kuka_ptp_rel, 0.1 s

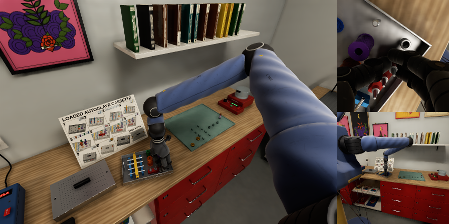R joints 99 41 -119 119 -69 -2 -36, 605 -216 42, -8 -2 -100, -93 -37 8, 0, tips 0 -13 176, 15 1 175, -15 14 178. Torso joints 783. Base. Camera 137 -43 754, 73 -34 -59, -42 -91 0

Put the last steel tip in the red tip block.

GRIP(1.7)
SET_thumb({thumb_x 0.0, thumb_y -2.2, thumb_z 0.1})
SET_index({index_x 0.0, index_y 2.0, index_z 0.1})
SET_middle({middle_x 0.0, middle_y 2.0, middle_z 0.2})
